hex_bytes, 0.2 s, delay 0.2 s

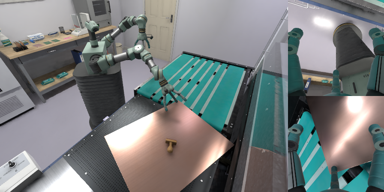R 215 662 707, 50 66 -56, -60 73 32, 142, tips 0 -82 147, 71 41 147, -74 36 146. L -21 482 1268, 0 100 0, 15 0 -99, 142, tips 0 82 147, 71 -41 147, -71 -41 147. Camera 717, -1 64 77, 100 1 0

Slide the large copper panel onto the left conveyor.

91A8E97607F27B07B500080080080080080080081581B80A802803801800800800000800800800800800800800800800
